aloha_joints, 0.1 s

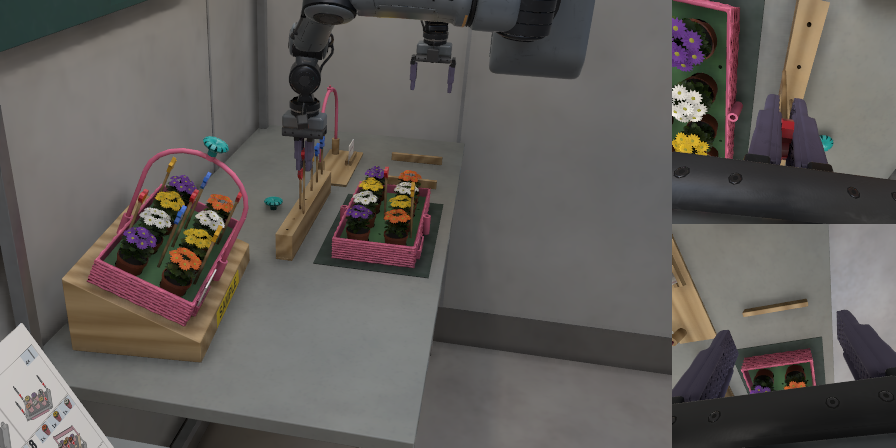R joints 89 104 -102 133 -80 -9 28, 240 -460 282, 0 0 -100, -100 -1 0, 93. L joints 94 9 -121 86 -60 6 78, 483 45 207, 0 0 -100, 100 0 0, 11. Torso joints 632. Base. Camera 92 1612 834, 18 -88 -43, -98 -21 3
[1.637, 0.158, -2.109, 1.505, -1.047, 0.097, 1.359, 0.12, 1.551, 1.810, -1.778, 2.321, -1.401, -0.151, 0.492, 0.99, 0.632, 0.000, 0.000, 0.000]

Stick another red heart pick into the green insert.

[1.628, 0.148, -2.087, 1.624, -1.077, 0.040, 1.470, 0.00, 1.550, 1.810, -1.780, 2.321, -1.399, -0.153, 0.492, 0.99, 0.633, 0.000, 0.000, 0.000]
